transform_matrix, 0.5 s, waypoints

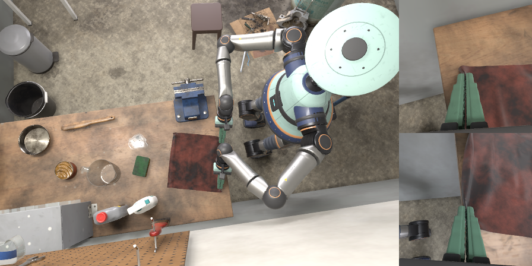R 402 126 20, 11 60 -79, 98 -19 0, 2. L 444 345 21, 13 64 -75, 98 -19 1, 2. Camera 553 328 1353, -3 -19 -98, -99 14 1
right matrix: 0.148 0.983 0.113 0.402 0.776 -0.186 0.603 0.126 0.613 -0.002 -0.790 0.020; gripper: 0.002
left matrix: 0.135 0.983 0.127 0.444 0.742 -0.186 0.644 0.345 0.656 0.007 -0.754 0.021; gripper: 0.002

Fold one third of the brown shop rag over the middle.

right matrix: 0.178 0.981 0.084 0.438 0.885 -0.196 0.422 0.122 0.430 -0.001 -0.903 0.055; gripper: 0.000
left matrix: 0.186 0.982 0.023 0.480 0.834 -0.170 0.525 0.339 0.519 -0.079 -0.851 0.065; gripper: 0.000
